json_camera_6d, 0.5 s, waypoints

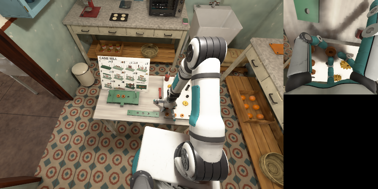R 209 111 1004, 0 50 87, 76 -56 32, 40, tips 0 -28 132, 112 -36 129, 16 23 132, -16 23 132, -113 -36 129. Base. Camera 926, 0 -50 -87
{"arm": {"position": [0.209, 0.111, 1.004], "rotation": [-0.649, -0.661, 0.378, 0.761, -0.564, 0.321], "gripper": 0.040, "thumb": [0.000, -0.028, 0.132], "index": [0.112, -0.036, 0.129], "middle": [0.016, 0.023, 0.132], "ring": [-0.016, 0.023, 0.132], "little": [-0.113, -0.036, 0.129]}, "base": [0.000, 0.000, 0.000]}

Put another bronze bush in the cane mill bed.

{"arm": {"position": [0.209, 0.112, 1.005], "rotation": [-0.648, -0.663, 0.376, 0.762, -0.563, 0.320], "gripper": 0.031, "thumb": [0.000, -0.024, 0.133], "index": [0.112, -0.036, 0.130], "middle": [0.014, 0.019, 0.133], "ring": [-0.013, 0.019, 0.133], "little": [-0.113, -0.036, 0.129]}, "base": [0.000, 0.000, 0.000]}
